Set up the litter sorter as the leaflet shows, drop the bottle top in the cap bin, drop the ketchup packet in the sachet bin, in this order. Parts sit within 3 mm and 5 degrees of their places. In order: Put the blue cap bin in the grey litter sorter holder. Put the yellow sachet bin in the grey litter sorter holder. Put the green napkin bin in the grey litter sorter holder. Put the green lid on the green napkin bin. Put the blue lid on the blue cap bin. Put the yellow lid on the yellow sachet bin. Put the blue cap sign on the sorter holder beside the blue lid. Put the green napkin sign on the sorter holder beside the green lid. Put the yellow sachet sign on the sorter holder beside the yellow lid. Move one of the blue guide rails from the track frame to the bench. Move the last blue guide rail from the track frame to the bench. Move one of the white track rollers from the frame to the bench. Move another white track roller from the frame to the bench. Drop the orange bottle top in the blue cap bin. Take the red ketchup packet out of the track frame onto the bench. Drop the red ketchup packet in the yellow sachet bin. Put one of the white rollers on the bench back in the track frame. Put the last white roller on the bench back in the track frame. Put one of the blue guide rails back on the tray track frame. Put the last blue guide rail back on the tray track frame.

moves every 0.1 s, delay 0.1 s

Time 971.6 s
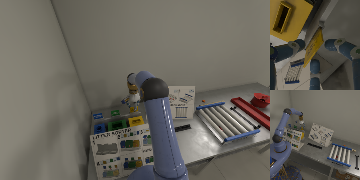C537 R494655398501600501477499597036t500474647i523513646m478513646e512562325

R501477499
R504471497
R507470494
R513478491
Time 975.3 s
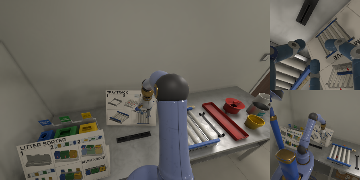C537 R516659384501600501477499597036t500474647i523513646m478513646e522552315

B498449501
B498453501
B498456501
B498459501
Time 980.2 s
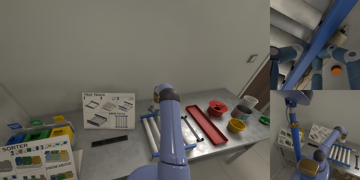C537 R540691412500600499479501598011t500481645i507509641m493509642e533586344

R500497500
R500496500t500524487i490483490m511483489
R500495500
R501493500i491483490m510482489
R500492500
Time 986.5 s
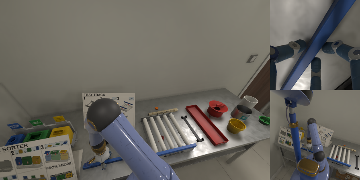C537 R447701325499600501479499598031t500475646i520512646m480512646e475565304

R507479505m497501501
R519480513i502501500m498501500
R530483520t500498500i502501500m497501500
R538485525i502501500m498501500
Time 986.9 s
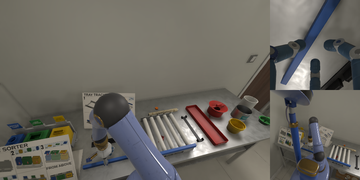C537 R455694329499600501479499598035t500474646i522513646m478513646e483559305

R543486526t500499500
R546487525
R547489522500500499500
R548491520
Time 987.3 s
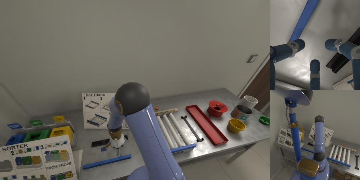C537 R474688340499600501478499598038t500473646i523514647m477513646e497554309

R549492517
R549492514
R550491511
R550490509
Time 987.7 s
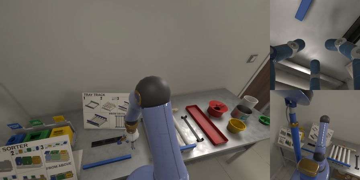C537 R496684347499600501478499598038t500473646i523514647m477513646e511550310

R551491506
R551492505
R552494502
R552496498
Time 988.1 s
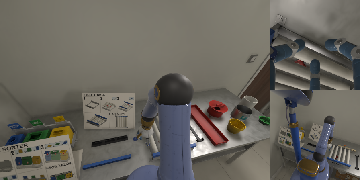C537 R518681348499600501478499598038t500473646i523514647m477513646e524548308

R552497495
R551496492
R550496489
R550497486
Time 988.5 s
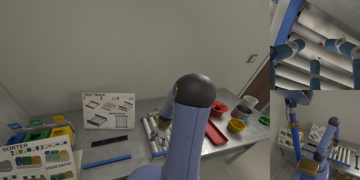C537 R544679344499600501478499598038t500473646i523514647m477513646e534546304

R546499485
R540502484
R531505487
R521507491
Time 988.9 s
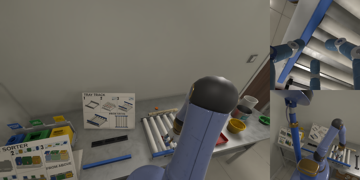C537 R558680338499600501478499598038t500473646i523514647m477513646e543546302

R512507496
R505504498
R502502499
hold
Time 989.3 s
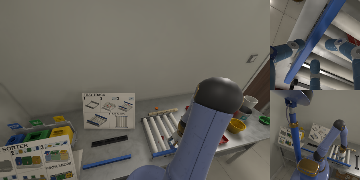C537 R562682337499600501478499598038t500473646i523514647m477513646e545548303

R500500500
hold
hold
R499507500
R498513500
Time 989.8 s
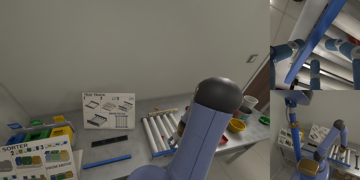C537 R562683337500600500478499598038t500473646i523514647m477514646e546548304

R499515501
R499513501
R499511500
R500509500t500502500i498498500m502499500
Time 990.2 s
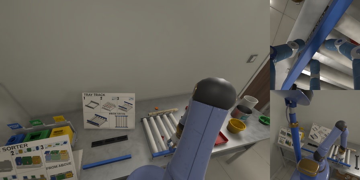C537 R561689337500600500478500598038t500473646i523514647m477514646e548552309

R500506500t500503499i497498499m503498499
R500503500t500510496i487492494m513492494
Rt500501500i499500500m501500500
Rt500507498i490495496m509495496
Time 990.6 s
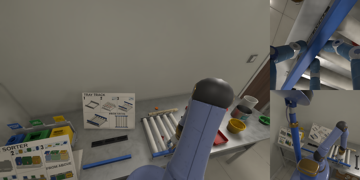C537 R561691337500600501478499598024t500479644i516510644m484510644e549553311

Rt500513494i484490491m516490491
Rt500522489i475485483m525485483
Ri480486486m520486486
Rt500521489i486486490m514486490
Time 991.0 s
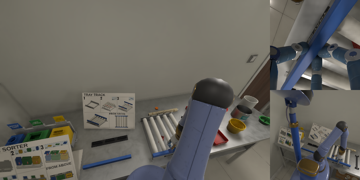C537 R561691337500600500478500598011t500481644i506509641m494508640e549553311

Rt500522489i489486492m511486492
Ri489485491m511485491
R499498500t500522488i489484490
R499497500
R499496499i490483490m510484490
R499495499
R500494500
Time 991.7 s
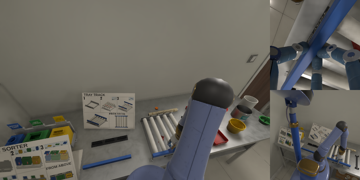C537 R561691337500600500478499598010t500481645i506508642m493508642e548552309

R500494500
R500493500t500522488i492483490m509483490
R500490500
R500489501
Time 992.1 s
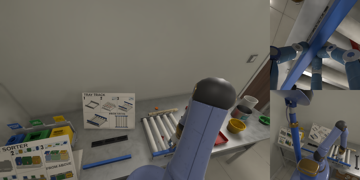C537 R561688337500600501478499598010t500480645i506508642m493508642e547550307

R500492500499500500500t500523487i493483491m508483491
R500497500
Ri494483491m507483491
hold
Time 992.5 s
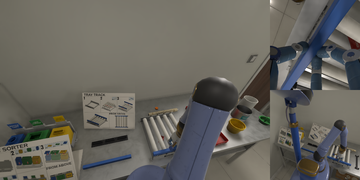C537 R561685337500600500478500598010t500480645i507507642m493507642e546549306

R499498501t500522489i485488487m515488487
R494491502
R486484504
R472484508
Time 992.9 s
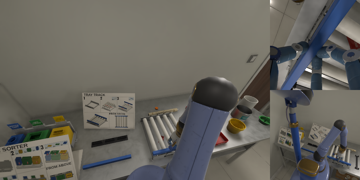C537 R559683338500600500479500598010t500481645i506508641m494508641e543547303

R460487512
R452492511500500500500
R448497508
R447501505
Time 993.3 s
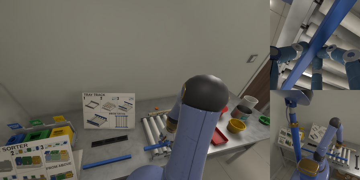C537 R541678342500600500479500598010t500481645i506508641m494508641e532545302

R446503502
R446503500
R446503498
R447504494i486486488m514486488
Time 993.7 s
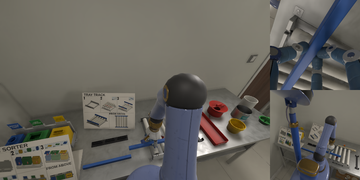C537 R518679343501600500479500598010t500481645i506508641m494508641e521546304

R447505490
R448507485501500501500
R449510481
R451511478
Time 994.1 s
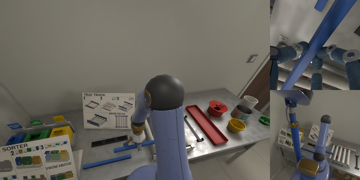C537 R495682338501600501479499598010t500481645i506508641m494508641e508548304

R453511476
R456512474
R458514472
R459515470
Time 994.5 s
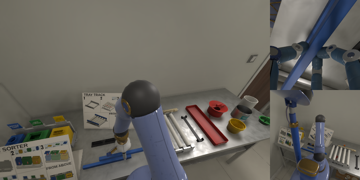C537 R474688328500600501479499598010t500481645i506508641m494508641e494551302

R461516469
R467517471
R474518476
R483518484
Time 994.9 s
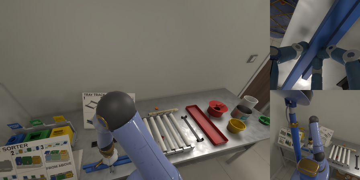C537 R459695315500600501479499598010t500481645i506508641m494508641e480557297

R491516491
R497512496t500521488i487485488m513485488
R500508499
R501505500
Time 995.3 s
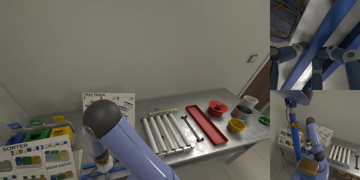C537 R455702311500600501479499598010t500480645i506508641m494508641e475562298

R501503500
R500502499
hold
R500500500
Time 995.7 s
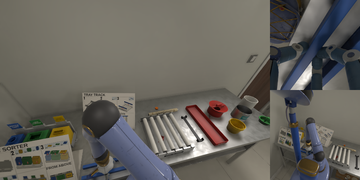C537 R455703311500600501479499598010t500480645i506508641m494508641e474563298

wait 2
R500500500
R500502500t500517492i489490492m511490492
Rt500506498i497496498m504496498
Rt500499500i501500500m499500500
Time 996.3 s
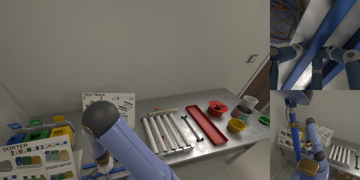C537 R455704311500600501479499598010t500480645i506508641m494508641e473563299

Rt500499500i501500500m499500500
Rt500498500i501501500m498501500
Rt500498500i502501500m498501500
Rt500497500i503501500m497501500
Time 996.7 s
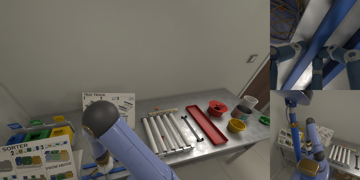C537 R455704311500600501479499598015t500478646i507510642m492510642e473563299

Ri503501500m497501500
Rt500499500m498500500
Rt500501500i504501501m496501501
Rt500500501i508502503m493502503
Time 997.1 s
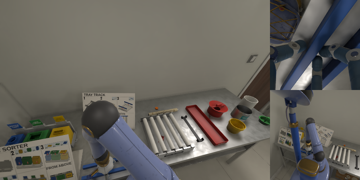C537 R455704311500600501479499598020t500476646i510511642m490510642e473563299

R500497500t500499501i509502504m491502504
R501494500i509502503m492502503
R505486502500502500500t500499500i506501502m494501502
R510479506500505500500t500499500
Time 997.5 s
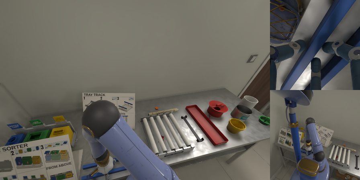C537 R455702311500600501479499598031t500475647i519513645m481512645e476560298

R521477514500511500500i502500501
R532477523500516500500t500497500i504501501m496502501
R538481528500520500500t500491500i508504500m492504500
R541486529500522499500t500490500i509505500m491505500
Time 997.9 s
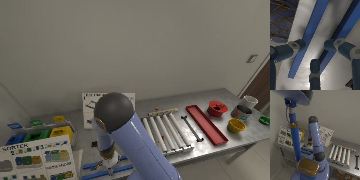C537 R466692319499600501498499600037t500473646i523513647m477513646e489553299

R542489530500522499500m493504500
R544491530500522500500
R545491530500523500500
R544492529500523499500
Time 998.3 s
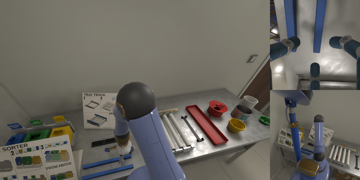C537 R487687333499600501536499593055t500464647i531518647m469518646e501549304

R543493529500523499500
R543495530500522499500
R543496531500522499500
R543496531500523500500
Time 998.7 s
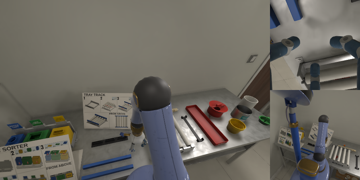C537 R504685344500600500562500579055t500464647i531518647m469518646e509550309

R543497531500523500500
R542497531500523499500
R541498532501523499500
R541499530501522499500
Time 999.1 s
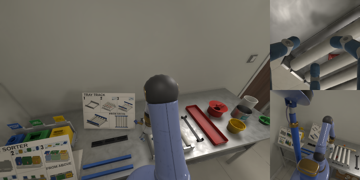C537 R522683358500600500585500552055t500464647i531518647m469518646e516553316

R539501528501520500500
R533504524500517500500
R523507517500512499500
R514509510501507499500
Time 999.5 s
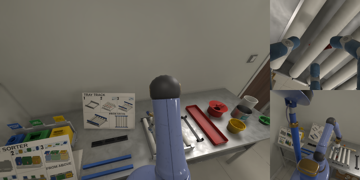C537 R539685370500600499597500525055t500464647i531518647m469518646e520559323

R507506504501504500500
R503503501
hold
hold
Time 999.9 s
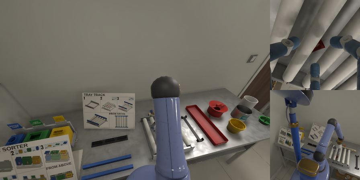C537 R541687371500600500598500521055t500464647i531518647m469518646e521560325

hold
hold
R499508500
R499516500
R499518501
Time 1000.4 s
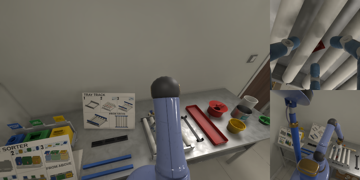C537 R540690371500600500598500522055t500464647i531518647m469518646e521562327

R499516500
R500512500
R501510499t500502500i498499500m501499500
R501507499t500503499i496498499m504498499
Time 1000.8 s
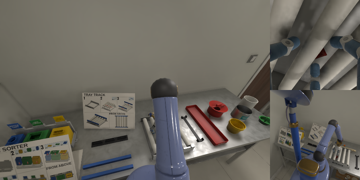C537 R540696371500600500598500521055t500464647i531518647m469518646e522566331

R500504500t500502500i498499500m501499500
Rt500503499i496498499m504498499
R500500500t500500501i501501501m499500501
Rt500501501i499499501m501499501
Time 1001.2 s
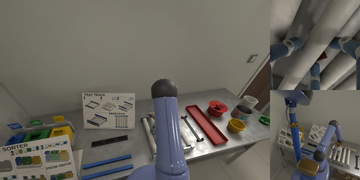C537 R540697371500600500598500522049t500467646i528516646m472516646e522566331

Rt500504501i497498501m503498501
Rt500505500i496497500m504498500
Rt500506500i495497500m505497500
Rt500504498i495497498m505497498
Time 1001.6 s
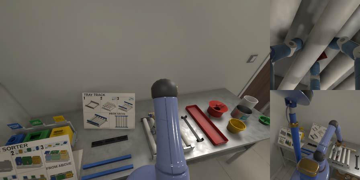C537 R540697371500600500598500521044t500470647i526515647m474515647e522566331

Rt500507497i491494496m509495496
Rt500510496i488492494m512492494
hold
Rt500511496i491493496
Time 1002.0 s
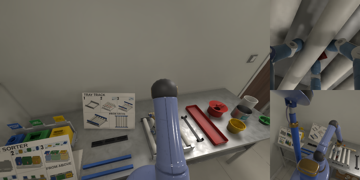C537 R540698371500600500598500521035t500471646i520514645m480514644e522566331

Rm507494497
hold
R500496500
R500493500
R500489499
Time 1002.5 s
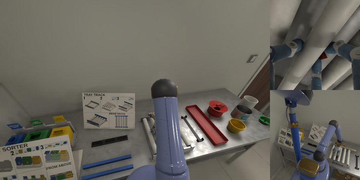C537 R540697371500600500598500521033t500471646i518514644m483514644e522566330

R500487499
R500485499
R500487500
R501492500
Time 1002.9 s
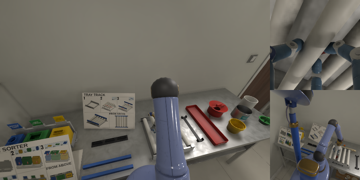C537 R540691371500600500598500521032t500471646i518513644m483514644e521562327

hold
hold
hold
R499488500
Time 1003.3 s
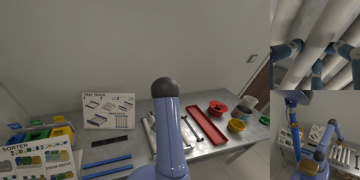C537 R541690371500600500598500521032t500471646i518513644m483514644e521562327

R498475499500499500500
R492465496500495500500
R484460493500491500500
R473464491500486500500
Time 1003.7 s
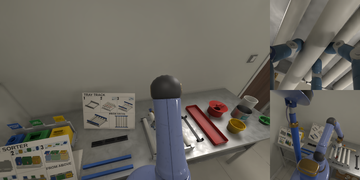C537 R537676369500600501596500528032t500471646i517513644m483514644e519554317

R463472489499482499500
R455483487499478499500
R450491486499475500500
R450498485499474501500
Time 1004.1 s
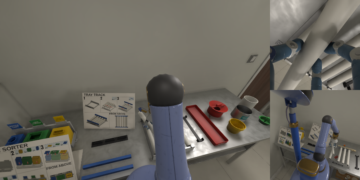C537 R518668364501600500582499557032t500471646i517513644m483514644e514548307

R451503486500475501500
R452508486500475500500
R452509486500475500500
R451511486499475501500
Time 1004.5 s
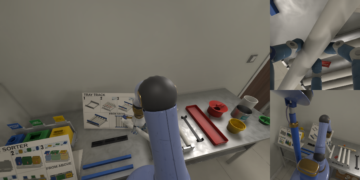C537 R497671358501600501554499584032t500471646i517513644m483514644e508548304

R451514486499476501500
R452516487500476501500
R453517487500476501500
R455520487500477501500
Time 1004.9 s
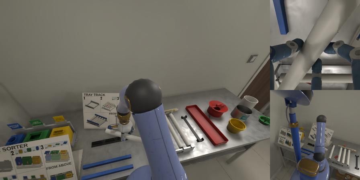C537 R476678352501600500520500598032t500471646i517513644m483514644e499552307

R456523487500477501500
R460528488500479501500
R465532489500482501500
R473533491500486501500
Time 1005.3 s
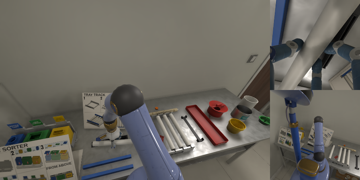C537 R458691347500600500488500599032t500471646i517513644m484514644e487561312

R482530494500491500500
R490524496501495500500
R495518498501498501500
R499512499
